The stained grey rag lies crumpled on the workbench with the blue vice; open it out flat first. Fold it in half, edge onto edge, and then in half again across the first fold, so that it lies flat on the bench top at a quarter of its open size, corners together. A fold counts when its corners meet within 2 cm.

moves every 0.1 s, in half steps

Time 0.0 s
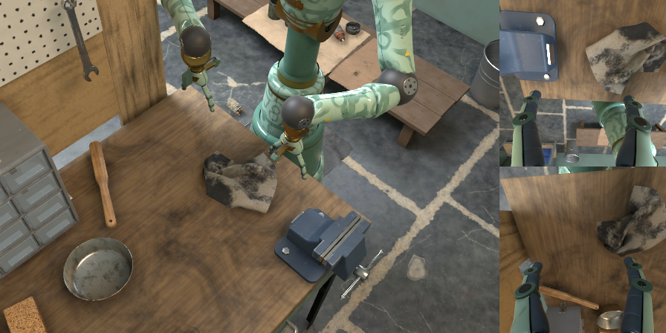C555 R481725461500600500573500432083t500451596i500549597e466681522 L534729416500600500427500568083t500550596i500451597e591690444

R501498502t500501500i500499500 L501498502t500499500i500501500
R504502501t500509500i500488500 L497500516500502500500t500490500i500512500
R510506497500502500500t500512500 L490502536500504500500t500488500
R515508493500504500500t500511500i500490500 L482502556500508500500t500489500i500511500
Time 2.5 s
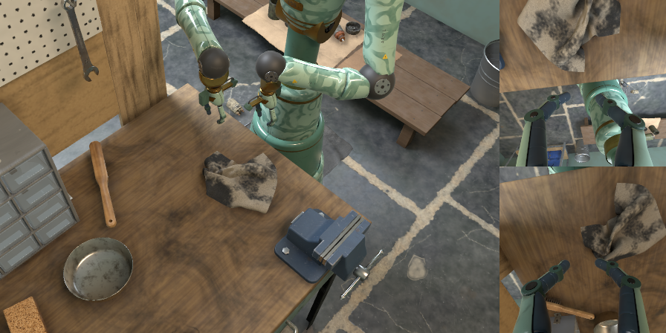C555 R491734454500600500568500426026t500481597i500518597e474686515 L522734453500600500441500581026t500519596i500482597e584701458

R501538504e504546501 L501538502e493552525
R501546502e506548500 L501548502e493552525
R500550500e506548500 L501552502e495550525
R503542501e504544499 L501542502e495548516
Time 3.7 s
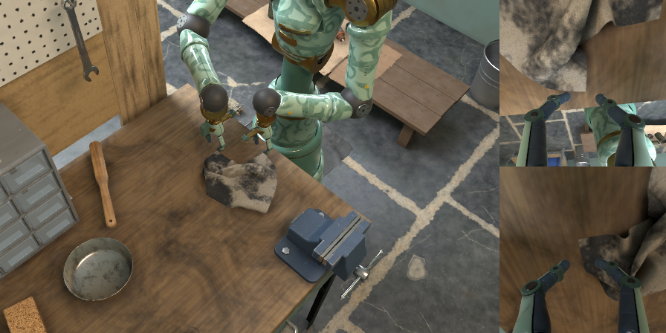C555 R491762454500600500568500426026t500481597i500518597e476716515 L522762453500600500441500581026t500519596i500482597e581733470

R501534502e500544500 L501534502e488548523
R501524502e497540499 L501526502e486544521
R501512502e499524498 L501512502e486528521
Le490510516
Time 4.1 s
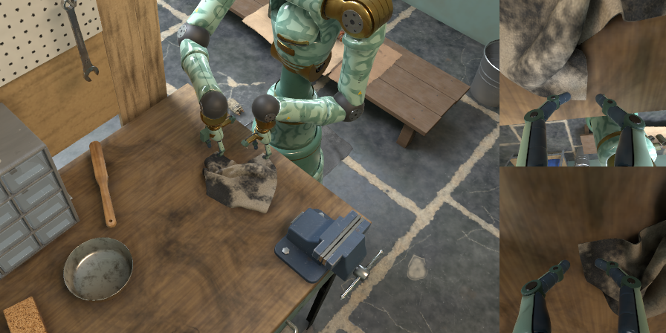C555 R491767454500600500568500426026t500481597i500518597e476724515 L522767453500600500441500581026t500519596i500482597e579741475

hold
hold
hold
R503506497 L502506499
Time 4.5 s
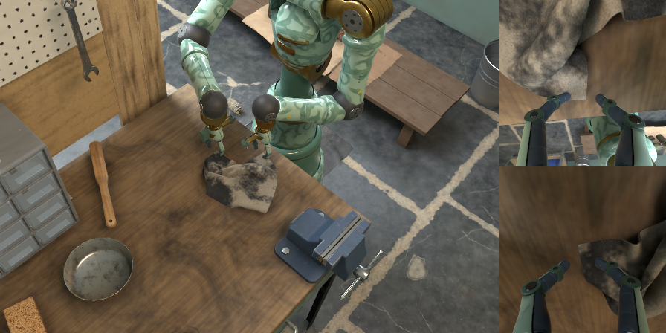C555 R491767454500600500568500426026t500481597i500518597e476724515 L522767453500600500441500581026t500519596i500482597e578741476

R505512494 L501512497
R503514497 L501514497
R502514499 L500512500
R502512499 L501512502
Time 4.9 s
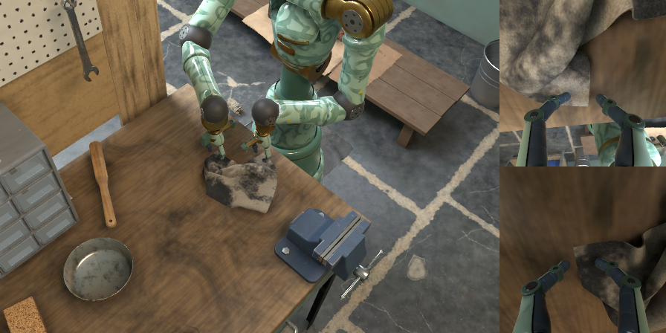C555 R492770453500600500568500426026t500481597i500518597e477724514 L522769453500600500441500581026t500519596i500482597e579741476

R501510502 L501510502
hold
L501504502
hold
Li500499501
Rt500506499i500496500 Lt500496500i500503501
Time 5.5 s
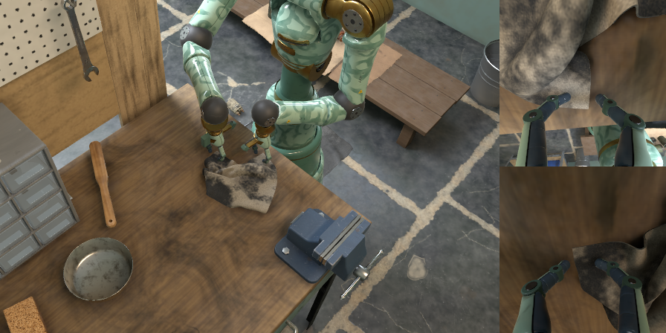C555 R492770453500600500568500426026t500481597i500518597e477724514 L522771453500600500441500581025t500519596i500482596e579741476

Rt500506500
Ri500495500 Lt500496500i500504501
Rt500505500 Lt500496500
Rt500505500i500496501 Lt500496500i500504500
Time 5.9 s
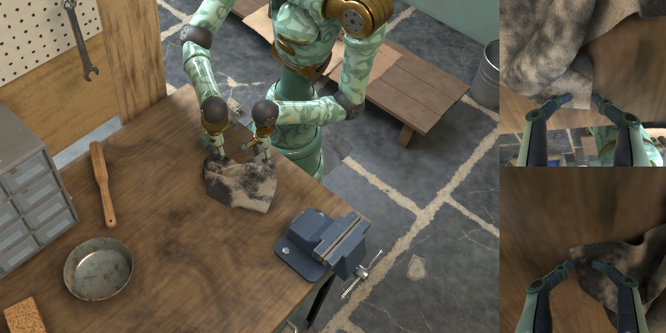C555 R492770453500600500568500426017t500486597i500514596e477724514 L522771453500600500441500581019t500515596i500484596e579741476

Rt500505500i500496501 Lt500496500
Rt500505500i500496501 Lt500496500i500499500
Rt500505500i500495500 Lt500496500i500498501
Rt500506500i500495500 Lt500495500
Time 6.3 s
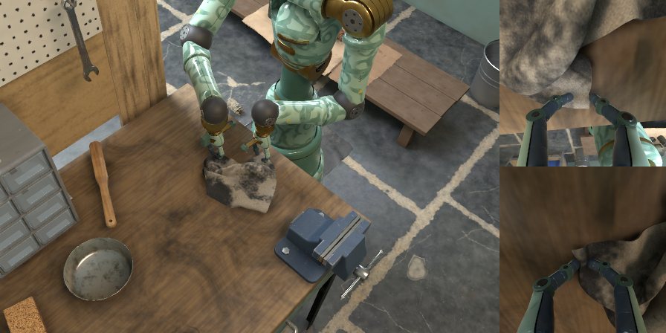C555 R492770453500600500568500426008t500492597i500510597e477724514 L522771453500600500441500581015t500512596i500485596e579741476

Rt500506500i500495500 Lt500495500
Rt500506499i500495500 Lt500495500
Rt500506499i500495500 Lt500495500
Rt500506499i500495500 Lt500495500
Rt500506499i500498500 Lt500494499
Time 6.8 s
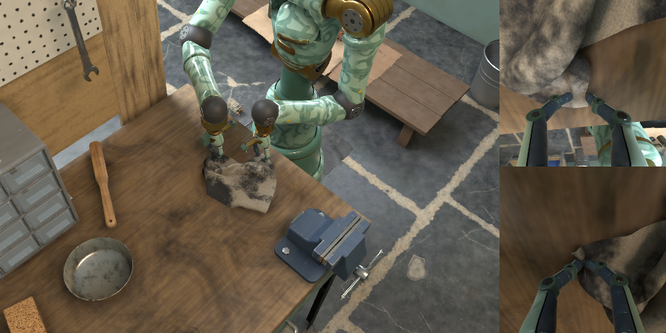C555 R491770453500600500568500426001t500495598i500507597e477724514 L522770453500600500441500581012t500507597i500484597e579741476

Rt500505498i500494498 Lt500494499
Rt500511494i500486493 Lt500494499
Rt500516491i500479488 Lt500495500
Rt500517490i500477487 Lt500496500
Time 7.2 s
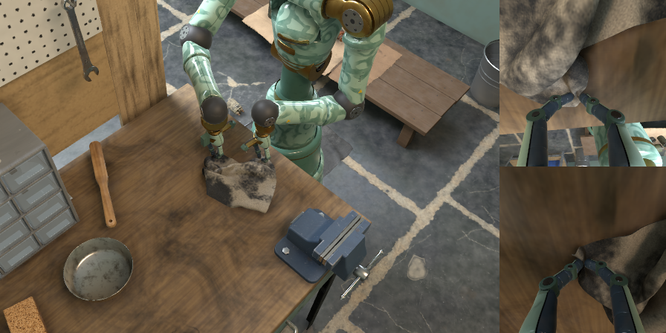C555 R491770453500600500568500426000t500496597i500507597e477724514 L522771453500600500441500581005t500501596i500485596e579741476

Lt500499499i500503500
Lt500494496i500512497
Lt500489492i500519492
Li500518492
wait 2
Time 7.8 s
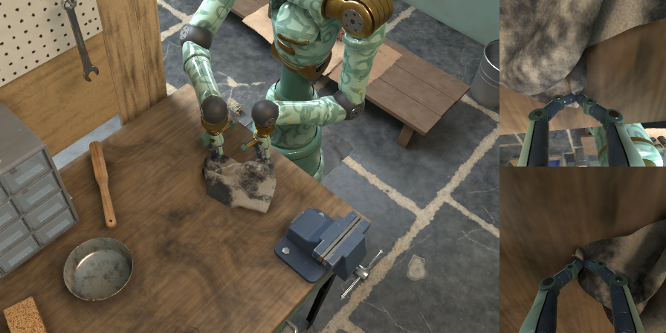C555 R491770453500600500568500426000t500496597i500506597e477724514 L522771453500600500441500581000t500498595i500489595e579741476

R503492501 L502488499
R503478501 L501474497500502500500
R500462500 L500460492499506503500e497496476
R499454498 L500452487499512503500e512484425
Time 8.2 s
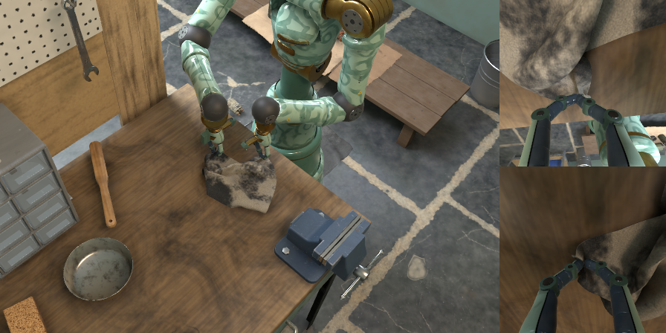C555 R492767453500600500568500426000t500496597i500506597e476724514 L522767452500600500442500581000t500497594i500492594e578741474

R497454497 L502454485500516500500e518472396
R497460497 L505462484501516497500t500501503i500501502e513468408
R497476499 L504476492t500503503e505480450
Lt500504502
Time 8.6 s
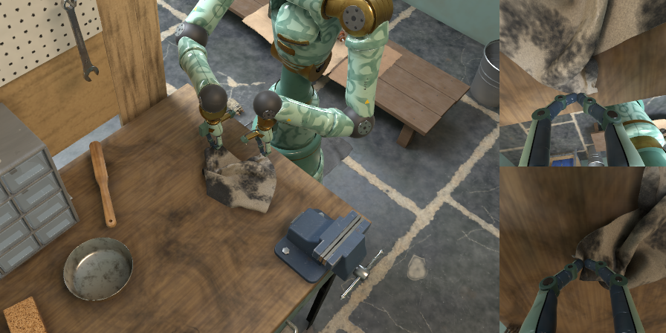C555 R491758452500600500568500426000t500496597i500506597e474721513 L522758448500600500451500587000t500499596i500490597e581736457

Li500505500
Li500506500
R501498502 Li500506500
Li500506499
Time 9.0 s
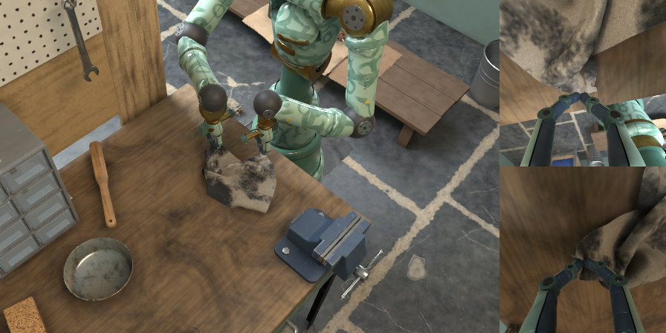C555 R491758452500600500568500426000t500496597i500506597e474721513 L522758449500600500451500587000t500502597i500493598e581736457

L501498502t500494497i500509496
Lt500492496i500511494
Lt500495497i500507496
hold
hold
hold
hold
Lt500496498i500506497
hold
hold
hold
hold
Lt500497498
hold
hold
hold
Li500505498
hold
hold
hold
Lt500497498
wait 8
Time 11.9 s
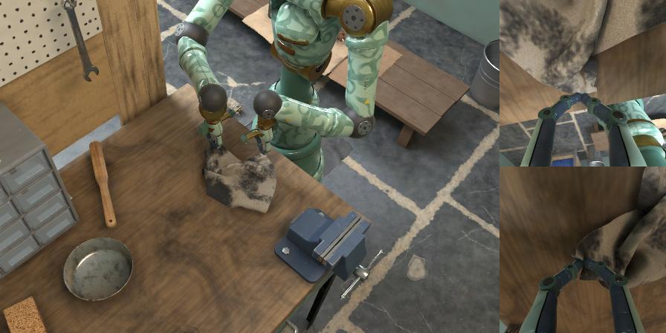C555 R491758452500600500568500426000t500496597i500506597e474721513 L522758449500600500451500587000t500502596i500495597e581736457

L502506506500496500500
L501514510500492500500t500502500i500500499e506498498
L502518512500492500500t500513501i500490501e507496496
L501518510500490500500t500520501i500483501e506498498
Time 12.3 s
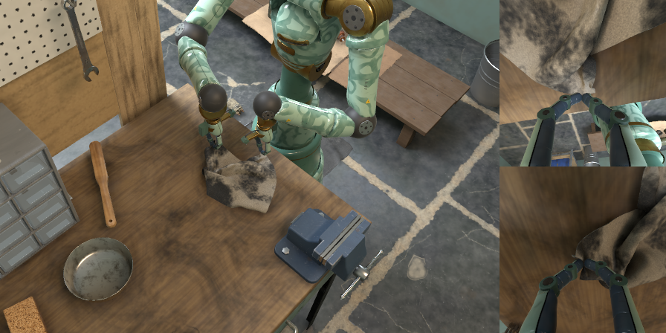C555 R491758452500600500568500426000t500496597i500506597e474721513 L522760450500600500448500585000t500504596i500494596e583736457

L501518510500490500500t500518500i500483500e503502503
L501518510498492501500i500489500
L503518510498494501500t500503499
L502518508500494500500
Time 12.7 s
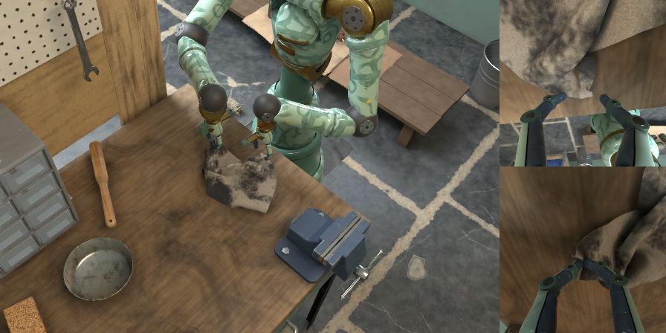C555 R491758452500600500568500426000t500496597i500506597e474721513 L523765452500600500442500582035t500523596i500478597e584736458

L501520504
L499520503i500501500
L501518502t500499501
L501516504
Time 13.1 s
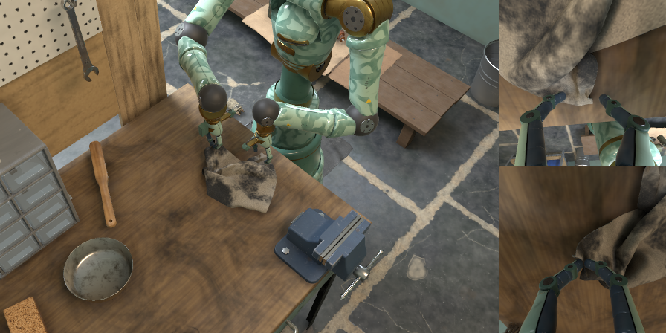C555 R491758452500600500568500426000t500496597i500506597e474721512 L523769452500600500441500581034t500523596i500478597e584737459

L501510502
hold
L501502502
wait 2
Lt500494500i500505500
hold
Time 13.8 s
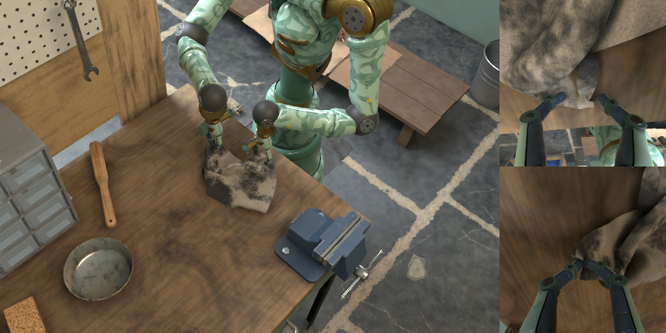C555 R491758452500600500568500426000t500496597i500506597e474721512 L523770452500600500441501581032t500521597i500478597e585737460

hold
Lt500494499i500505500
Lt500494499i500505500
Lt500494499
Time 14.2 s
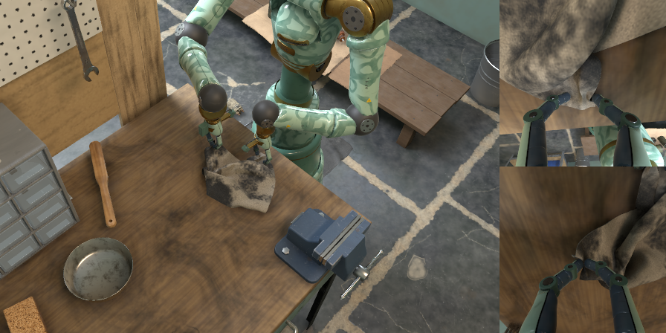C555 R491758452500600500568500426000t500496597i500506597e474721512 L523770452500600500441500581022t500515596i500482596e585737460

Lt500495500i500504500
Lt500496500i500504500
Lt500496500
Lt500496500i500501500
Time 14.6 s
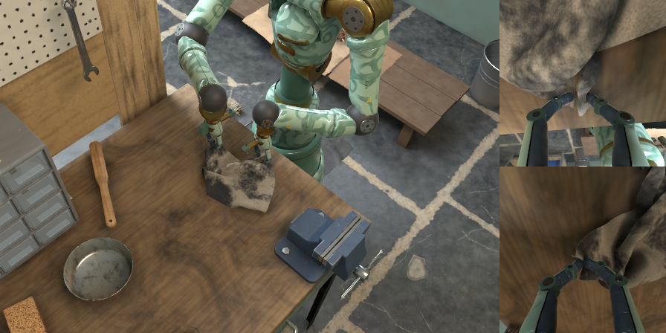C555 R491758452500600500568500426000t500496597i500506597e474721512 L523771452500600500441500581012t500509596i500486596e585737460

Lt500496501i500498501
Lt500496501
Lt500495500
Lt500494499
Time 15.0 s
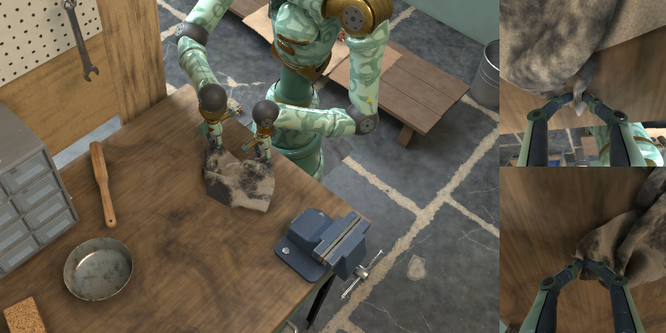C555 R491758452500600500568500426000t500496597i500506597e474721512 L523770452500600500441500581008t500504597i500485597e584737460

Lt500494499
Lt500495500
Lt500498499i500505499
Lt500492495i500515495
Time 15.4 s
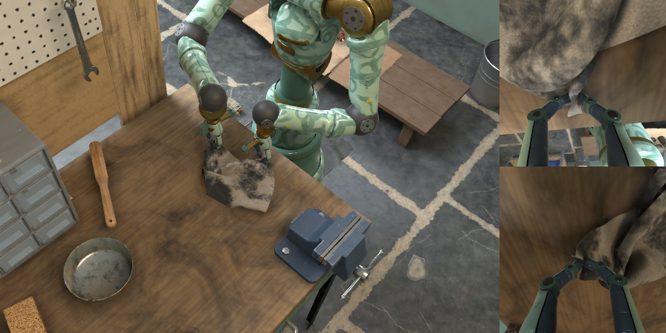C555 R491758452500600500568500426000t500496597i500506597e474721512 L523771452500600500441500581001t500499596i500487596e585737460

Lt500487490i500523489
Lt500486490i500523488
Li500522489
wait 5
R500490500 L502482499500504500500
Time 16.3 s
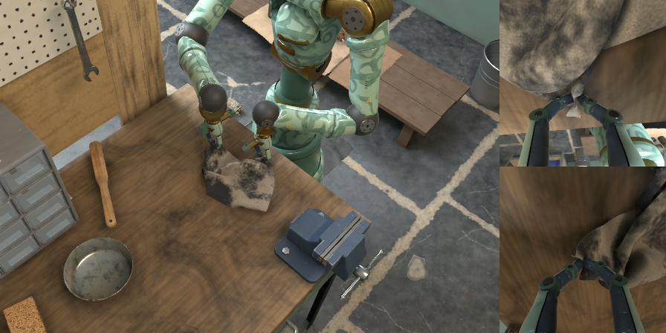C555 R491758452500600500568500426000t500496597i500506597e474721513 L523770452500600500441500581000t500499595i500488595e585737460

R497480499 L503462495500508500500
R495470497 L500444487500512500500e492488467
R492464496 L500432481500516500500e491476444
R489458493501500504500e485474484 L497430471501524504500e494462428
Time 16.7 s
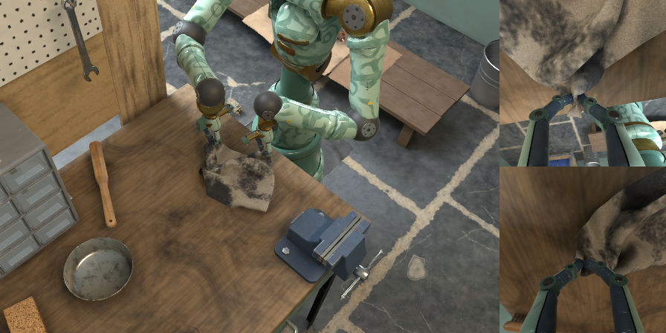C555 R489752451500600500568500427000t500496597i500506597e473719511 L523758448500600500450500587000t500499595i500488595e583734453

R486456490500500508500e478462477 L494432462505530509500e499452423
R481454487501500510500e478456476 L491434452506538513500e503442424
R477450486502502512500e479450473 L490436447507544515500e507434427
R474448483502502514500e478442469 L486438442509546516500e507428429
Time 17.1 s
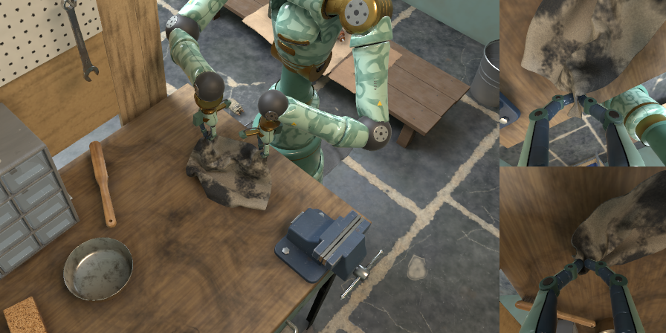C555 R487745448495600501568504427000t500496597i500506597e469713507 L520744437491599506478492597000t500499595i500488595e584722437

R499498503500500500500 L502516520497486497500e494520521
hold
hold
hold
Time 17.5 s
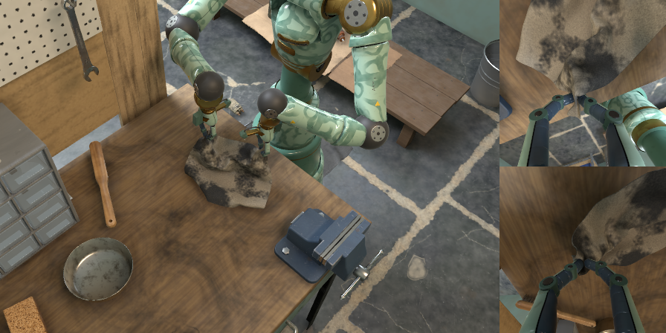C555 R487745449495600501568504427000t500496597i500506597e469713507 L521748441493600503468495595000t500499595i500488595e584724439

hold
hold
L501498504
hold
hold
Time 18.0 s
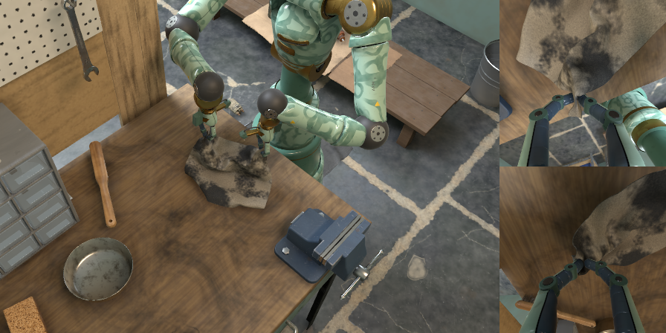C555 R486745448495600501568504427000t500496597i500506597e469713507 L521748441493600503468495595000t500499595i500488595e584724439

hold
hold
hold
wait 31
R501494502 L501494502
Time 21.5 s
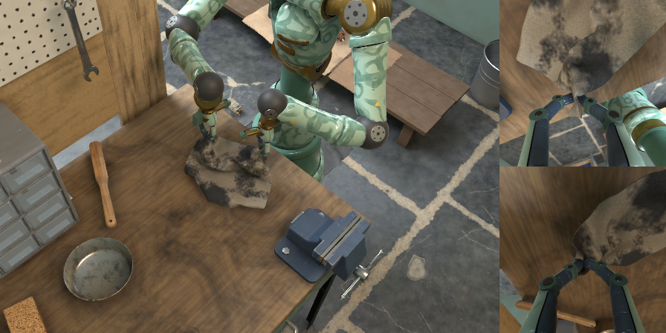C555 R486745448495600501568504427000t500496597i500506597e469713507 L521748441494600503468495595000t500499595i500488595e584724439

R501480502e504484499 L501482502e494492508
R501464502e504468501 L501466502e493480517
R501452504e504458501 L501452504e491470518
R501446504e504456499 L501444504e487468512
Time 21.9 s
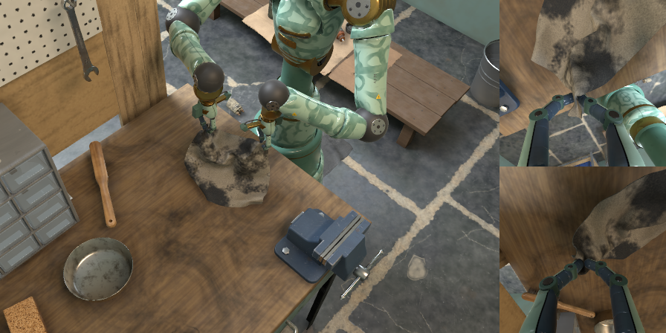C555 R486737449495600501568504427000t500496597i500506597e470707507 L521740441493600503468495595000t500499595i500488595e583721442

R501452502e504458499 L501452502e489468512
R501458502e504460499 L501458502e491468511
R501462502e504462501 L501462502e493468513
R501464504e506462500 L501464502e492468515
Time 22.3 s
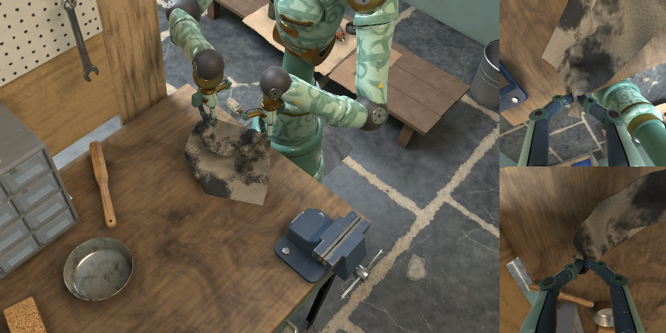C555 R487728448495600501568504427000t500496597i500506597e471698507 L521731441494600503468495595000t500499595i500488595e582714445

R501470504e507464502 L501470504e495470518
Re505480503 Le495482512
hold
hold
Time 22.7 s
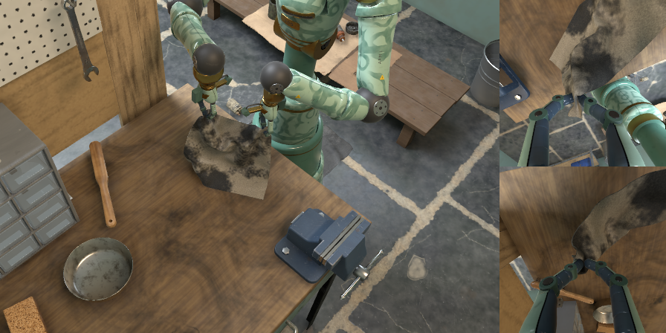C555 R487725449495600501568504427000t500496597i500506597e472694508 L521728441494600503468495595000t500499595i500488595e582710447

hold
R501496502
hold
R502496499 L503496497500502500500
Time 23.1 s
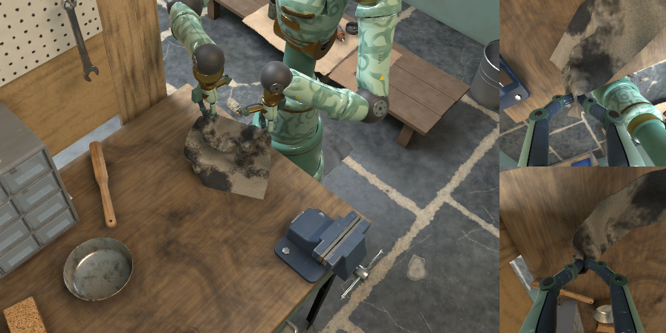C555 R487725448495600501568504427000t500496597i500506597e472694508 L521728441494600503468495595000t500499595i500488595e582710447

R507494489499500503500e501484483 L510492478503510501500e511480476
R512488477500500506500e504474472 L517488459503516503500e527462458
R517484467500500508500e513474460 L523484440504522505500e538448446
R516482464502500508500 L522480430504530507500e535440443
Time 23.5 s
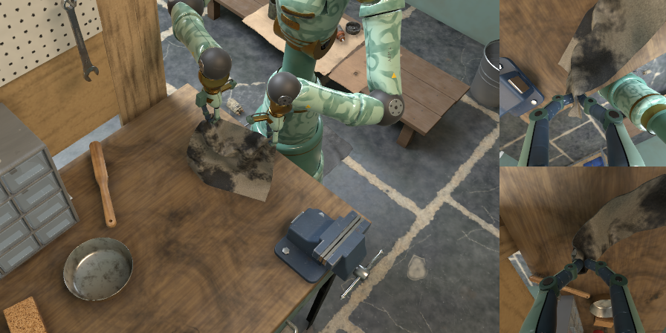C555 R489723442490600501567508426000t500496597i500506597e473690503 L525726431492599507482492598000t500499595i500488595e587703440

R503478463502500508500 L511474427502534508500e519438446
R487478466502500508500 L494472426502536508500e498444453
R472476471502500506500 L476470430500542508500e474458462
R463476474502500506500 L465470433499544511500
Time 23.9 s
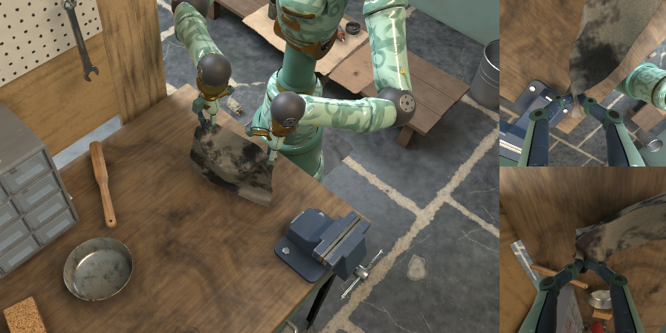C555 R485718435485599504567512427000t500496597i500506597e476684495 L522720415488599511511490599000t500499595i500488595e587692430

R457476476502500506500 L458470438497546511500
R453476477502500506500 L452472441497546511500
R448476481502500506500 L445472446497544511500
R443476484 L440474449497542509500
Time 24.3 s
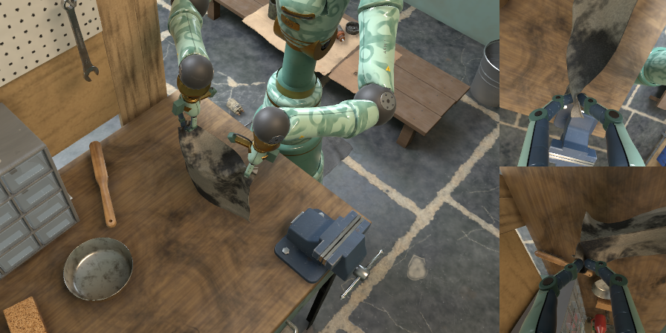C555 R474714429481598505566517427000t500496597i500506597e477677491 L511714402484598515543493590000t500499595i500488595e574686425

R438480488 L434476458497540509500
R439482492 L435478466497538511500
R448484495 L444482474497534509500
R461488497 L459486483496526508500
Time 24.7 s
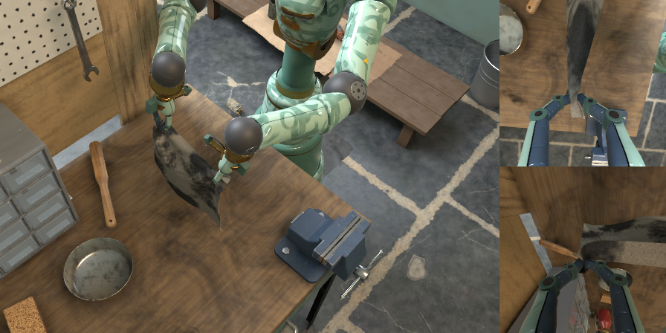C555 R462710427482598505566516427000t500496597i500506597e477670488 L497711394482597518566499575000t500499595i500488595e557678424

R480492502 L479492494
L496496501
hold
hold
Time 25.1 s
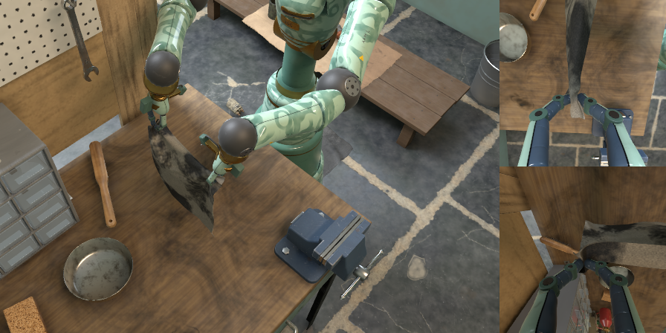C555 R460710426481598505566516427000t500496597i500506597e477669488 L496710393481597518568500573000t500499595i500488595e554676425

hold
hold
R502500508 L502498508
hold
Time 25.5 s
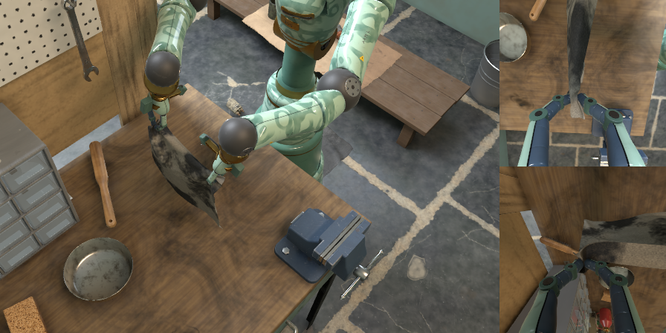C555 R460710427481598505566516427000t500496597i500506597e477669488 L496710393481597518568500573000t500499595i500488595e554676425

R500498508 L500496506
hold
hold
hold
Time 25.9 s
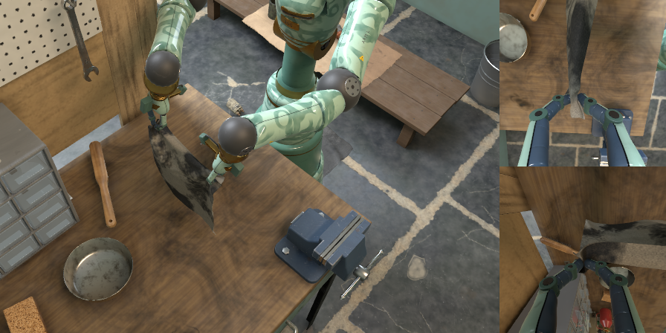C555 R460710427481598505566516427000t500496597i500506597e477669488 L496710394481597518568500573000t500499595i500488595e554676425

hold
hold
R502502506 L504502505
R505522509 L507522508
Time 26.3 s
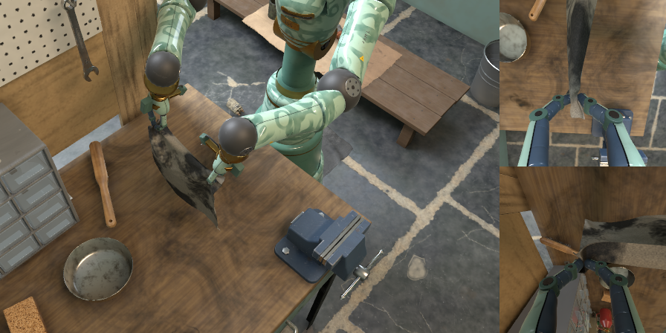C555 R460710427481598505566516427000t500496597i500506597e477669488 L496710394481597518568500573000t500499595i500488595e554677425

R511544515 L510544513
R521558527503502501500 L522558524
R530564537504502505500 L532564536
R539564544504500505500 L539564544
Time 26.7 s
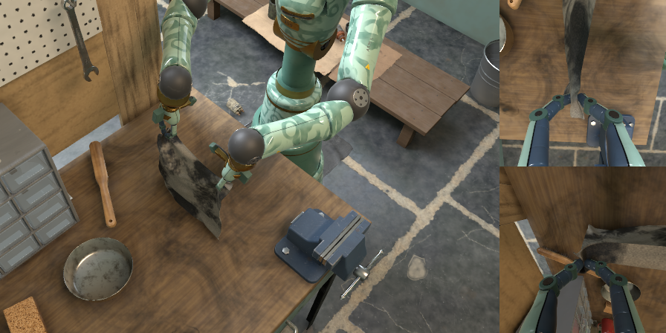C555 R466724432479598507565519427000t500496597i500506597e476678492 L501724399481597518568500573000t500499595i500488595e561685426

R542564548506500505500 L540562548501502502500
R540562548506500506500 L542560548
R540562548504500507500 L542560548503500501500
R543560550504502505500 L543560550
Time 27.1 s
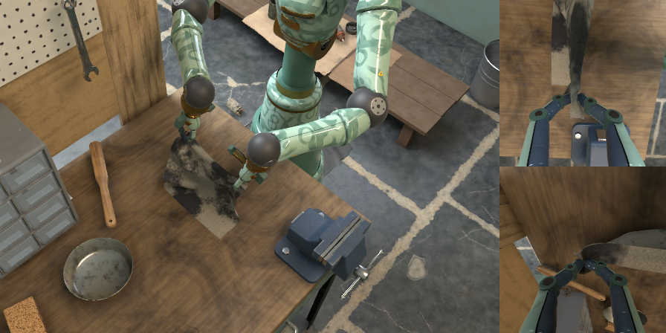C555 R475738442475596511564525428000t500496597i500506597e476689499 L510738409480596519568500573000t500499595i500488595e573694430

R543558550505502503500 L543558550
R543556551502500499500e504532528 L543556550497500497500
R544556553498500492500 L543554551493500492500
R544554555496500487500 L546552553491500490500
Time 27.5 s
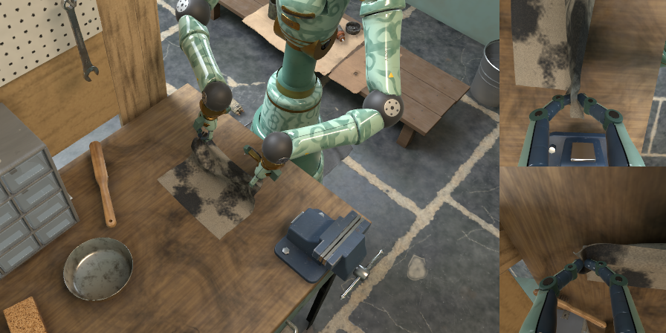C555 R484750452478597512564524427000t500496597i500507597e477697506 L520750419484597516568499573000t500498595i500488595e584699435

R546550555493500485500 L546550555491500490500e539510517
R546548555493498485500 L546548553490500488500
R546548555493498485500 L546548553488500489500
R546548553493500485500 L543546551488500489500
